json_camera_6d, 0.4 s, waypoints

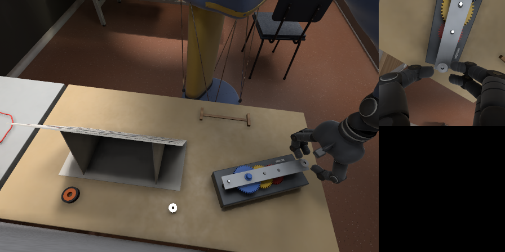R 359 109 569, -3 53 85, -42 -77 47, 31, tips 0 -28 159, 15 26 160, -15 26 160. Base. Camera 1472, 4 -53 -85
{"arm": {"position": [0.359, 0.109, 0.569], "rotation": [-0.907, 0.343, -0.244, -0.420, -0.774, 0.474], "gripper": 0.031, "thumb": [0.000, -0.028, 0.159], "index": [0.015, 0.026, 0.160], "middle": [-0.015, 0.026, 0.160]}, "base": [0.000, 0.000, 0.000]}

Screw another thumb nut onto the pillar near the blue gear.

{"arm": {"position": [0.281, 0.118, 0.527], "rotation": [-0.646, 0.635, -0.423, -0.762, -0.563, 0.319], "gripper": 0.031, "thumb": [0.000, -0.028, 0.159], "index": [0.015, 0.026, 0.161], "middle": [-0.015, 0.027, 0.160]}, "base": [0.000, 0.000, 0.000]}
